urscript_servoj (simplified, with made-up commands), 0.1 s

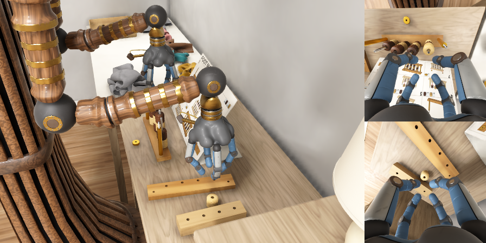R joints 7 -9 1 113 -7 -102 -3, 459 -325 149, 0 -12 -99, 100 -10 1, 40, tips 0 -30 178, 29 0 178, 0 29 178, -29 0 178. L joints -39 -15 21 123 9 -108 -23, 408 147 196, -1 -6 -100, -71 70 -4, 59, tips 0 39 179, 39 1 179, 0 -39 179, -39 0 179. Torso joints 626. Base. Camera 176 -1028 836, 22 80 -56, 96 -27 -2
right: servoj([0.1192, -0.1625, 0.0157, 1.9657, -0.1136, -1.7818, -0.0609])
right: rq_move(203)
right: set_thumb([0.000, -0.030, 0.178])
right: set_index([0.029, 0.000, 0.178])
right: set_middle([0.000, 0.029, 0.178])
right: set_ring([-0.029, 0.000, 0.178])
left: servoj([-0.6860, -0.2622, 0.3685, 2.1527, 0.1590, -1.8893, -0.3990])
left: rq_move(178)
left: set_thumb([0.000, 0.039, 0.179])
left: set_index([0.039, 0.001, 0.179])
left: set_middle([0.000, -0.039, 0.179])
left: set_ring([-0.039, 0.000, 0.179])
set_torso([0.626])
set_base([0.000, 0.000, 0.0000])

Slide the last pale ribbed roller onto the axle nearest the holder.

right: servoj([0.1297, -0.1685, -0.0014, 1.9427, -0.1407, -1.7468, 0.1025])
right: rq_move(198)
right: set_thumb([0.000, -0.032, 0.179])
right: set_index([0.032, 0.000, 0.179])
right: set_middle([0.000, 0.031, 0.179])
right: set_ring([-0.032, 0.000, 0.179])
left: servoj([-0.6484, -0.2568, 0.4451, 2.1519, 0.1573, -1.9063, -0.5098])
left: rq_move(179)
set_base([0.000, 0.000, -0.0001])
